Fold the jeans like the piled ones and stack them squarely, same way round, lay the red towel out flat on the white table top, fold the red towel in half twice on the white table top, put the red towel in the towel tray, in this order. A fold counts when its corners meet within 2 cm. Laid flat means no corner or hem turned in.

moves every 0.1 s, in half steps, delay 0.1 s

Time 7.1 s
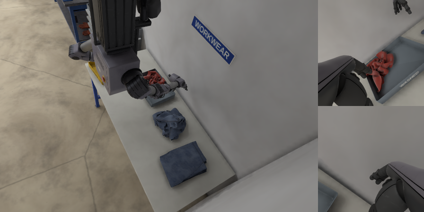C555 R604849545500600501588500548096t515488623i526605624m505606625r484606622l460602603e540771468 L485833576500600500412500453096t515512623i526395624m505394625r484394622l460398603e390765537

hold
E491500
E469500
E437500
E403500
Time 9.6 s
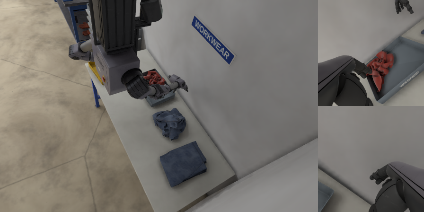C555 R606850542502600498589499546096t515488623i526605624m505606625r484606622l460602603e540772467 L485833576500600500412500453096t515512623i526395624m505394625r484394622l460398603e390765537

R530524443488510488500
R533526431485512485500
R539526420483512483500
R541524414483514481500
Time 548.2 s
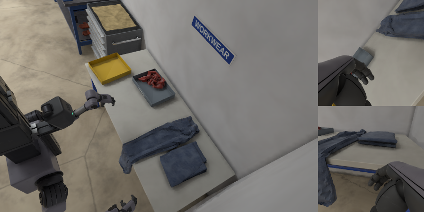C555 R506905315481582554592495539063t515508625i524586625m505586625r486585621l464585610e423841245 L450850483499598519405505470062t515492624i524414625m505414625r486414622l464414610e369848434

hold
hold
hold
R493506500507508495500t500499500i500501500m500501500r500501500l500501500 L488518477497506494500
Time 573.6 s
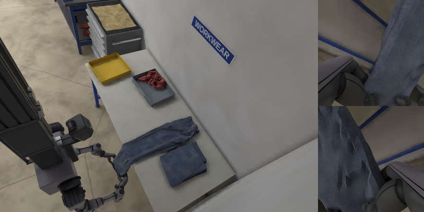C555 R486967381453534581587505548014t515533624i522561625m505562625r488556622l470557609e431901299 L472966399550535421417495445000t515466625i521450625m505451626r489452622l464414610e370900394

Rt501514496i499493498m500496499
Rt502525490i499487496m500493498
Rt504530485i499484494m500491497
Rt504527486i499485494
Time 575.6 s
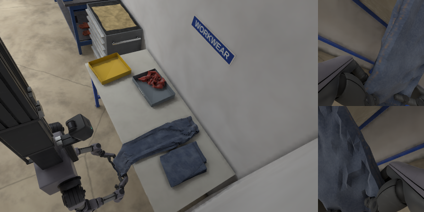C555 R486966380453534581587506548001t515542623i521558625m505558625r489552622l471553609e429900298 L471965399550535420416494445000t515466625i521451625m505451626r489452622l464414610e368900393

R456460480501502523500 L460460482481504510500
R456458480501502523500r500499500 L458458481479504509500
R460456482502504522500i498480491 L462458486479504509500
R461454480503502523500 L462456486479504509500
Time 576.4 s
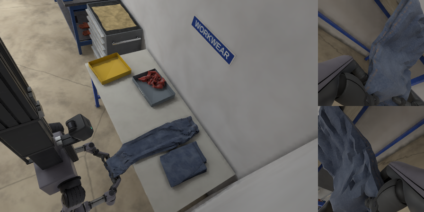C555 R470949373448518584584531545000t514542623i521557625m505558625r489551622l471552609e409897288 L456948392542519411417469454000t514466625i521450625m505451626r489452622l464414610e353896385

R483440490495500518500 L482440492488500514500
R483440490493500517500 L482440492489500515500
R481442489493500517500 L480442491489500515500
R480440491493502517500 L479440493489500515500
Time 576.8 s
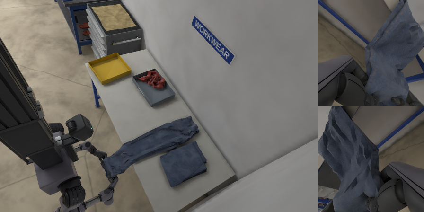C555 R465937371447515583579543543000t514542623i521557625m505558625r489551622l471552609e400894287 L452936390541516410421457457000t514466625i521450625m505451626r489452622l464414610e347893379

R480440491495502518500 L478438494488500514500
R480442491495500518500 L479440493488500514500
R480442491493500517500 L479442493489500515500
R483444490493500517500 L481444494490500513500
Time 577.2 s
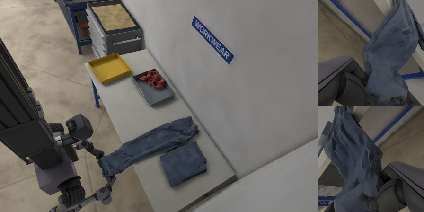C555 R461924369446513583574555539000t514542623i521557625m505558625r489551622l471552609e393891287 L447924388540513409427445460000t514466625i521450625m505451626r489452622l464414610e344890374

R490462494496500511500 L489462496493500508500
L494484499
hold
L499500502498500499500
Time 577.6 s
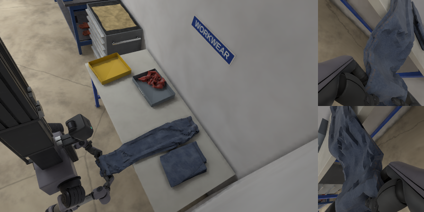C555 R458916368446512583569562536000t514542623i521557625m505558625r489551622l471552609e389889289 L444915387540512409431438462000t514465625i521450625m505451626r489452622l464414610e343888370

R500502500
L499502502
hold
R503498499 L502498501
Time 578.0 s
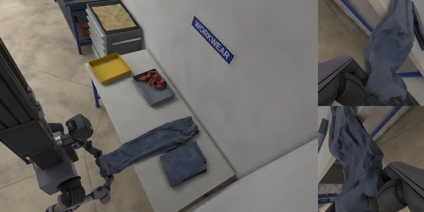C555 R458916368446511583569562537000t514542623i521557625m505558625r489551622l471552609e389889289 L444915387540511409431438462000t514465625i521450625m505451626r489452622l464414610e342888371

R503492499e506492494 L502492501e500492504
R503484499e505482496 L499484502e499482506
R502476501e505474496 L499476502e497472505
R500468500e505466496 L499468502e498466503
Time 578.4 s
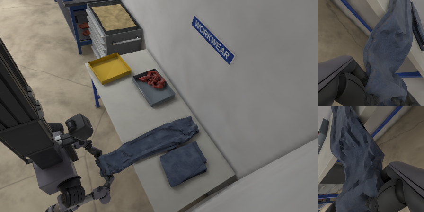C555 R458914368445511583569562537000t514542623i521557625m505558625r489551622l471552609e389887289 L444913387540511409431438462000t514465625i521450625m505451626r489452622l464414610e342886371

R501460498e503460495 L499460502e500460504
R503454499e502458497 L500452500e498458503
R502450501e503458499 L500448500e499458502
R502450501e504458497 L501450503e501458503
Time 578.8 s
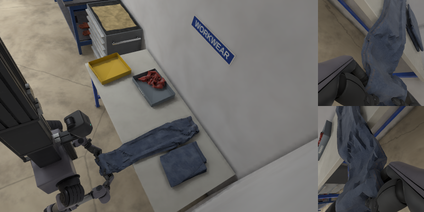C555 R458906368446511583569562537000t514542623i521557625m505558625r489551622l471552609e389879289 L444905387540511409431438462000t514465625i521450625m505451626r489452622l464414610e342878371

R503456499e505458496 L501456503e499458506
R501460498e505458496 L499458502e499458506
R500460500e505460496 L500460500e498460503
R500456500e504458497 L499458502e498458503
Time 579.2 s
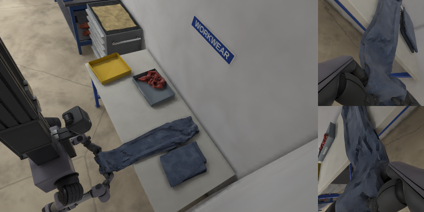C555 R458896368446511583569562537000t514542623i521557625m505558625r489551622l471552609e389870289 L444895387540511409431438462000t514465625i521450625m505451626r489452622l464414610e343869370

R503460499e505458496 L501460503e499458506
R503460499e505458496 L501458503e499458506
R503460499e505458496 L500458500e497458505
R502456501e504458497 L499456502e498458503
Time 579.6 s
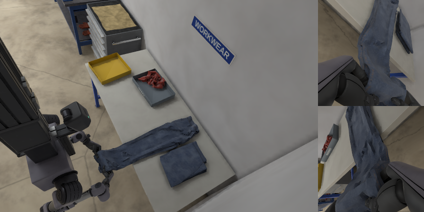C555 R458887368445511583569562537000t514542623i521557625m505558625r489551622l471552609e389861289 L444886387540511409431438462000t514465625i521450625m505451626r489452622l464414610e343860370

R500458500e504458497 L499458502e497458505
R500460500e503460495 L501462503e499460506
R501462498e503458495 L500462500e499460506
R503458499e505460496 L500458500e498458503
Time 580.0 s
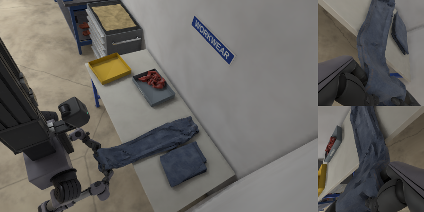C555 R458878368445511583569562537000t514542623i521557625m505558625r489551622l471552609e389852289 L444877388540512409431438462000t514465625i521450625m505451626r489452622l464414610e343851370

R503458499e505458496 L499458502e498458503
R500460500e505458496 L499460502e497458505
R500460500e502458497 L499458502e497458505
R500456500e502458497 L499456502e498458503
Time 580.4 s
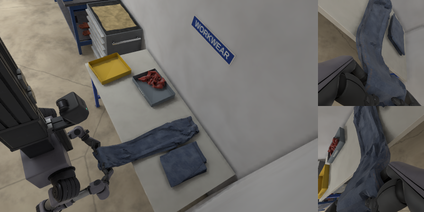C555 R458869368445511583569562537000t514542623i521557625m505558625r489551622l471552609e389844289 L444868387540512409431438462000t514465625i521450626m505451626r489452622l464414610e343842370

R503458499e505458496 L500460500e498458503
R501462498e505458496 L500462500e498458503
R501458498e503458495 L500458500e498458503
R500460500e502458497 L499458502e497460505
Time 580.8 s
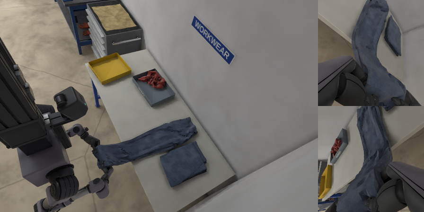C555 R458860368445511583569562537000t514542623i521557625m505558625r489551622l471552609e389835289 L444860387540511409431438462000t514465625i521450626m505451626r489452622l464414610e343834370

R502460501e504460497 L499458502e497460505
R502460501e505460496 L499460502e497458505
R501458498e503458495 L500460500e498458503
R501458498e503458495 L500458500e498458503
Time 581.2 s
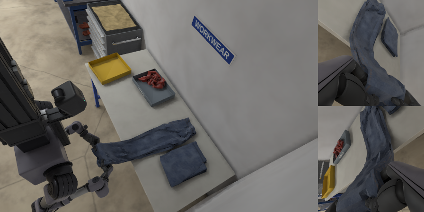C555 R458851368445511583569562537000t514542623i521557625m505558625r489551622l471552609e389824289 L444850388540512409431438462000t514465625i521450626m505451626r489452622l464414610e343822371

R501462498e503458495 L500460500e497458505
R502468501e505460496 L499468502e496460507
R500476500e505466496 L499476502e498466508
R500486500 L499484502
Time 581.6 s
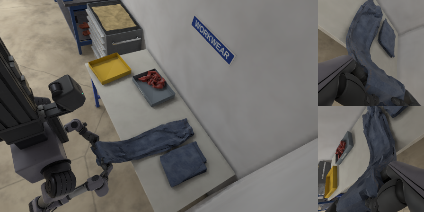C555 R458843368445511583569562537000t514542623i521557625m505558625r489551622l471552609e389817289 L444843387540511409431438462000t514465625i521450626m505451626r489452622l464414610e342816371

R501494498e503492495 Le499490506
hold
hold
hold
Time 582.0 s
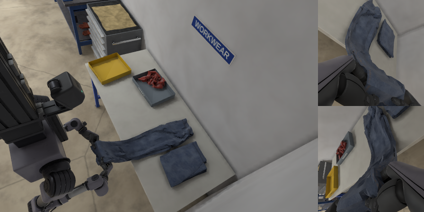C555 R458841368445511583569562537000t514542623i521557625m505558625r489551622l471552609e389814289 L444841387540511409431438462000t514465625i521450626m505451626r489452622l464414610e342813371

hold
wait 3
R503498499 L500496500
R503488499e504490497 L500488500e500488504
R501474498e504474497 L499474502e499474506
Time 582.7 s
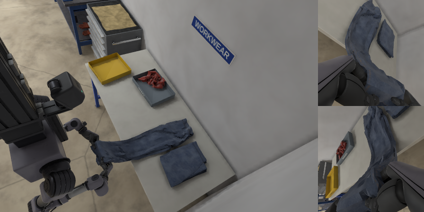C555 R458841368445511583569562537000t514542623i521557625m505558625r489551622l471552609e389814289 L444840387540511409431438462000t514465625i521450626m505451626r489452622l464414610e342813371

R500462500e502462497 L501462503e499462506
R500454500e501458498 L499452502e499458502
R503450499e503458499 L500448500e499458502
R503452499e504458497 L500452500e499458502
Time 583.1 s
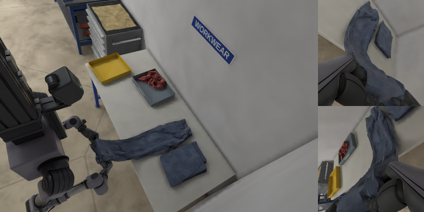C555 R458832368445511583569562537000t514542623i521557625m505558625r489551622l471552609e389807289 L444831387540512409431438462000t514465625i521450626m505451626r489452622l464414610e342806371

R503454499e504458497 L502454501e500458504
R500454500e502456497 L501454503e498458503
R500460500e502458497 L499458502e497458505
R500462500e503460495 L499462502e497460505
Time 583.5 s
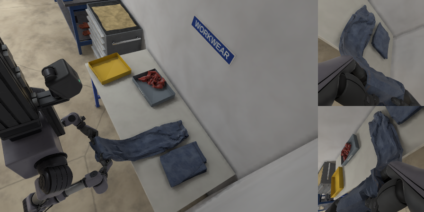C555 R458822368445511583569562537000t514542623i521557625m505558625r489551622l471552609e389798289 L444822388540512409431438462000t514465625i521450626m505451626r489452622l464414610e343797370

R503460499e505460496 L500460500e498460503
R503458499e505460496 L502458501e498460503
R503458499e504458497 L500458500e498458503
R500460500e502458497 L499460502e497458505
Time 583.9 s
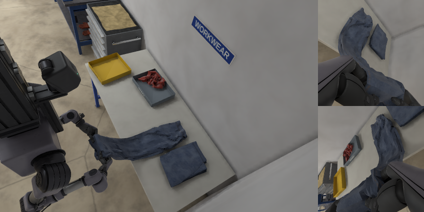C555 R458814368445511583569562537000t514542623i521557625m505558625r489551622l471552609e389790289 L444813387540511409431438462000t514465625i521450626m505451626r489452622l464414610e343788370

R500458500e502456497 L499458502e497458505
R500460500e503458495 L501460503e499458506
R503470499e506460494 L502468501e499460506
R503480499e506470494 L500480500e496470507
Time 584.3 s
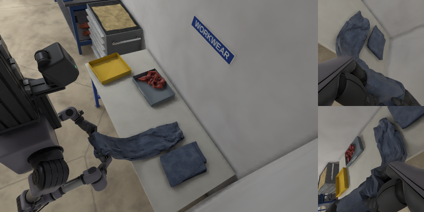C555 R458805368445511583569562537000t514542623i521557625m505558625r489551622l471552609e389779289 L444804387540512409431438462000t514465625i521450626m505451626r489452622l464414610e343777371

hold
L499500502
hold
hold
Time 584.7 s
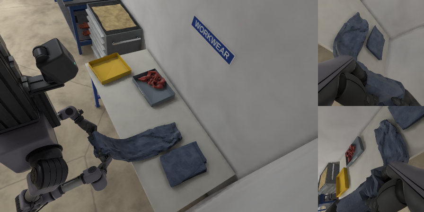C555 R458804368445511583569562537000t514542623i521557625m505558625r489551622l471552609e389777289 L444803387540511409431438462000t514465625i521450626m505451626r489452622l464414610e342776371

hold
hold
R519478511502500497500 L519476511502500497500
R538456522503500495500 L538452522503500495500
R551442528504500493500 L552440529504500493500
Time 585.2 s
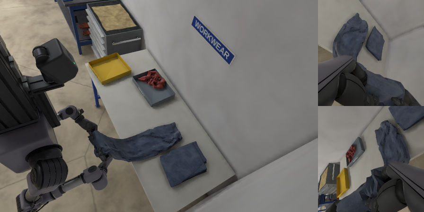C555 R460801369446511583570561537000t514542623i521557625m505558625r489551622l471552609e390777290 L446800389540512409431439462000t514465625i521450626m505451626r489452622l464414610e344776371

R547442526503498495500 L549444527503502495500
R545442525503498495500 L548442525503502495500
R548442529503500495500 L550440526503500495500
R546442528503500495500 L548442525501500494500
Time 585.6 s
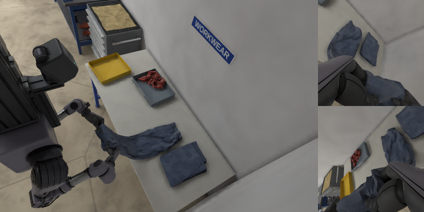C555 R470789375446512583572558539000t514542623i521557625m505558625r489551622l471552609e399782297 L457788394540512409428442461000t514465625i521450626m505451626r489452622l464414610e356782375

R546442528503500495500 L549442527501500494500
R546440528504500493500 L550440526504500493500
R544440527 L548440525504500493500
R545440525503500495500 L547442526503500495500
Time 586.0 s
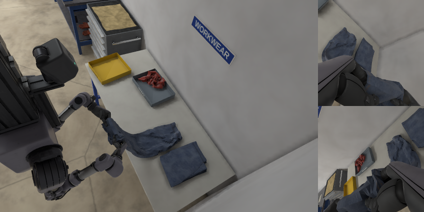C555 R480777380446512583574554540000t514542623i521557625m505558625r489551622l471552609e411786306 L467776399540513409426446460000t514465625i521450626m505451626r489452622l464414610e369785380

R546440528506500494500 L546442528503500495500
R545440525504500493500 L545440525503500495500
R540438523504500493500 L543438522504500493500
R537432521504500493500 L539432520505500491500
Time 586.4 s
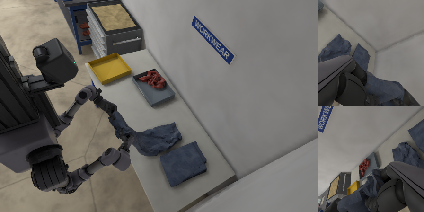C555 R489764386447512584576550541000t514542623i521557625m505558625r489551622l471552609e425787314 L477764405541513410424449459000t514465625i521450626m505451626r489452622l464414610e383787388

R530430519504500493500 L532430516505500491500
R530428519505500491500 L531426518503500490500
R531428518505500491500 L531426518503500490500
R530428517505500491500 L531428518505500491500
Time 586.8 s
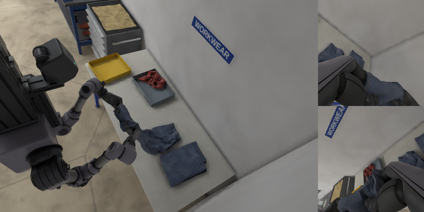C555 R496750390447513584579545543000t514543623i521557625m505558625r489551622l471552609e438786322 L484749409541513410421456457000t515465625i521450626m505451626r489452622l464414610e397785394

R528426516505500491500 L532430516505500491500
R530426517505500491500 L531430518505500491500
R531426518505500491500 L530428517505500491500
R529428518505500491500 L530428517505500491500
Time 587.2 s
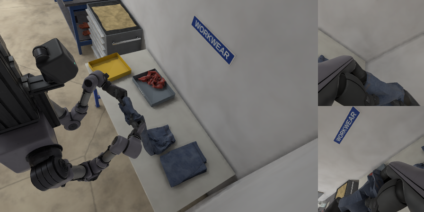C555 R504733394448513584581538544000t514543623i521557625m505558625r489551622l471552609e455780330 L491733412542514410418462456000t515465625i521450626m505451626r489452622l464414610e413780404

R527428517505500491500 L530428517505500491500
R530426517506500490500 L531426518505500491500
R531426518506500490500 L531426518505498491500
R530428517505500491500 L530430517505498491500
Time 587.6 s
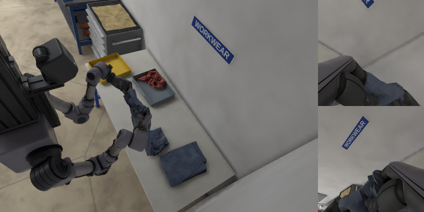C555 R509720397449514585583532545000t514543623i521557625m505558625r489551622l471552609e464774335 L497719415543514411417468455000t515465625i521450625m505451626r489452622l464414610e422774411

R528424516507500492500 L530426517505500491500
R523426513507500492500 L525426512503500490500
R517422510505500491500 L518420508503500490500
R510422506505502491500 L512420507505500491500
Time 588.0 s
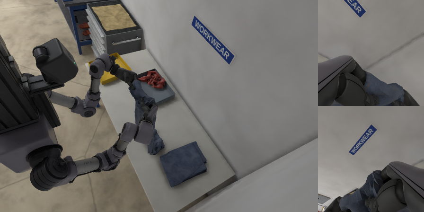C555 R514704400449513585585526547000t514543622i521557625m505558625r489551622l471552609e476765339 L503704418544514411415474454000t515465625i521450625m505451626r489452622l464414610e433765418

R509420505505502491500 L510420506505500491500
R507422504505500491500 L509422505504500493500
R510420503505500491500 L507420504504500493500
R509420505505500491500 L507420504505498491500
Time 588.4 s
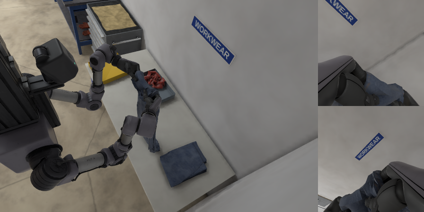C555 R516688401450514586586520547000t514543622i521557625m505558625r489551622l471552609e485755344 L505688419544515411414480454000t515465625i521450625m505451626r489452622l464414610e441754424

R509418505504500493500 L510420503505498491500
R507420504504500493500 L510420503504500493500
R507420504505500491500 L509420505505500491500
R506420506505500491500 L506420506505500491500
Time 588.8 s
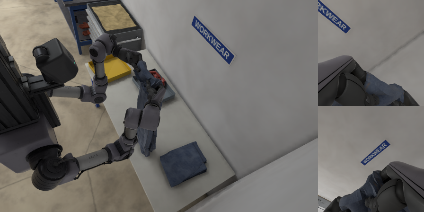C555 R518671402451514586587515547000t514543622i521557625m505558625r489551622l471552609e493742346 L507671420545515412413486453000t515465625i521450625m505451626r489452622l464414610e448742428

R507424504505500491500 L507424504502500492500
R503450502 L503450502501500494500
L502480501
R500498500
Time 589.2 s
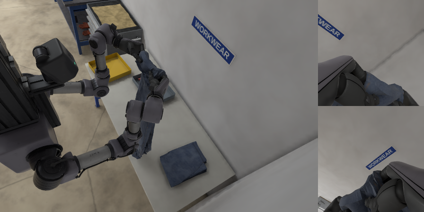C555 R519659402451514586587510548000t514543622i521557625m505558625r489551622l471552609e498730348 L508659421546515412412491453000t515465625i521450625m505451626r489452622l464414610e452730432

hold
hold
R500500500
hold
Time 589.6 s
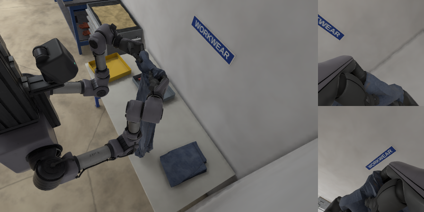C555 R519659402451514586587510548000t514543622i521557625m505558625r489551622l471552609e498730348 L508659421546514412412491453000t515465625i521450625m505451626r489452622l464414610e452730432

hold
hold
hold
hold
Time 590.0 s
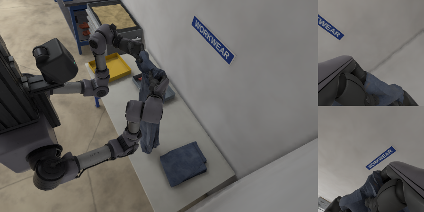C555 R519659402451514586587510548000t514543622i521557625m505558625r489551622l471552609e498730348 L508659421546514412412491453000t515465625i521450625m505451626r489452622l464414610e451730432

hold
hold
hold
hold
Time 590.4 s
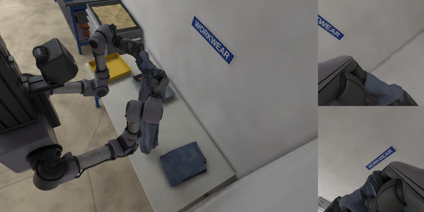C555 R519659402451514586587510548000t514543622i521557625m505558625r489551622l471552609e498730348 L508659421546514412412491453000t515465625i521450625m505451626r489452622l464414610e451730432

hold
hold
hold
hold
